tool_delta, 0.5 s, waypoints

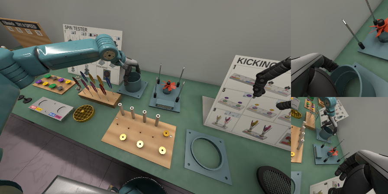R 300 175 149, 0 100 0, -48 0 88, 30, tips 15 25 124, 21 69 125, 4 69 125. L -72 345 444, 0 100 0, -53 0 -84, 96, tips 15 15 122, 21 -104 125, 4 -98 126. Base. Head 12 49. Camera 427, 0 76 65, 100 0 0

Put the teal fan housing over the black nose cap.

R500500500500500500501t500500500 L500500498500500500490t502472505i499514503m500507500 B500500500
